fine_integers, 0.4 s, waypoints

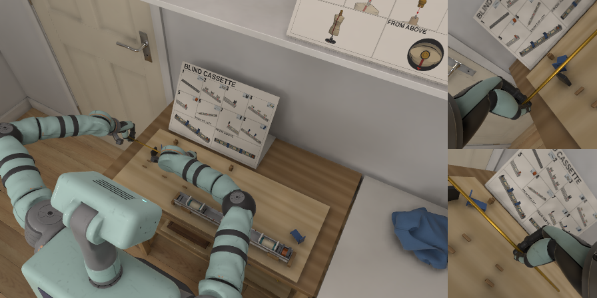R 545 140 79, -1 0 -100, 100 0 -1, 0, tips 13 37 103, 19 42 105, 4 40 104. L 549 418 78, 1 0 -100, -100 0 -1, 0, tips 12 -36 103, 18 -41 105, 4 -39 104. Base. Camera -39 -340 1128, 54 31 -78, 50 -87 0
54498,13989,7897,-22200,-22159,72,0,1268,3718,10331,1927,4199,10486,396,4002,10411,54905,41844,7822,-22215,22130,-88,0,1241,-3566,10338,1827,-4077,10476,436,-3916,10359,0,0,0

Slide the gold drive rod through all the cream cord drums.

47113,18544,7787,-22163,-22153,148,0,1486,5007,9782,1688,3223,10046,409,3712,10264,47585,46868,7521,-22248,22192,-16,0,1488,-4776,9841,1667,-3219,10068,432,-3618,10198,-1,-18,-1
